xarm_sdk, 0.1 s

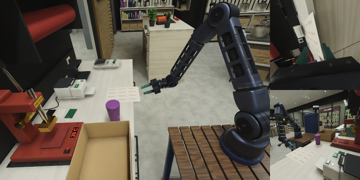R 606 416 930, 0 94 -34, -1 -34 -94, 49. Camera -317 486 1586, 82 0 -57, -2 -100 -3
arm.set_servo_cartesian([606.4, 415.8, 930.1, -110.1, 0.4, -0.1])
arm.set_gripper_position(377)

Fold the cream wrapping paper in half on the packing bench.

arm.set_servo_cartesian([607.5, 455.2, 904.7, -104.3, -0.1, -0.5])
